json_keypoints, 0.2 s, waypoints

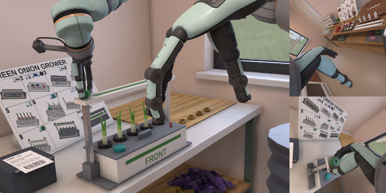R 462 -411 236, 0 0 -100, -42 -91 0, 34, tips 13 16 105, 20 63 106, 5 63 105. L 457 115 334, 0 0 -100, -100 0 0, 81, tips 13 10 103, 18 -89 104, 3 -90 105. Base. Camera 628 387 421, -37 -90 -25, -92 39 -5
{"right": {"points": [461.9, -411.4, 356.0, 473.2, -386.5, 236.0, 450.1, -435.7, 236.0], "thumb": [12.7, 15.8, 104.6], "index": [19.7, 62.9, 105.8], "middle": [5.0, 62.7, 105.1]}, "left": {"points": [457.7, 115.5, 454.4, 407.1, 115.4, 334.5, 507.7, 115.5, 334.3], "thumb": [12.7, 10.3, 103.3], "index": [17.8, -89.0, 104.3], "middle": [3.5, -89.5, 105.2]}, "base": [0.0, 0.0, 0.000]}

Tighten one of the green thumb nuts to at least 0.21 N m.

{"right": {"points": [462.0, -412.0, 356.4, 461.9, -384.6, 236.5, 461.3, -438.9, 236.3], "thumb": [12.9, 15.9, 104.7], "index": [19.7, 62.7, 105.7], "middle": [5.0, 61.9, 105.0]}, "left": {"points": [457.8, 115.0, 454.2, 407.2, 115.0, 334.3, 507.8, 115.0, 334.1]}, "base": [-0.1, 0.2, 0.000]}
